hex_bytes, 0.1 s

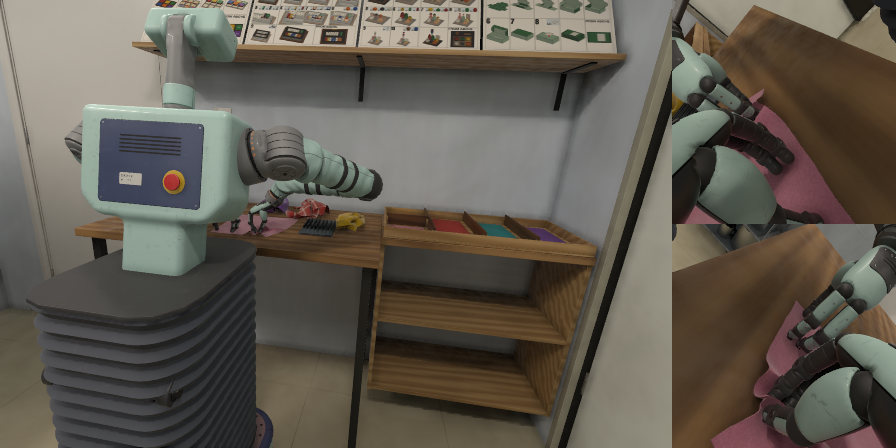R -251 345 1100, 0 100 0, -98 0 19, 0, tips 13 36 103, 17 47 104, 3 47 103. L -370 345 1107, 0 100 0, -99 0 12, 44, tips 13 -11 104, 18 -67 106, 3 -68 105. Base. Camera 1158, 2 27 96, 100 -6 0

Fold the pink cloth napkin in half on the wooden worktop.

80080A807800800800FFF800800800800800800800800800800800800800800800713800800800800800800800800800800800800
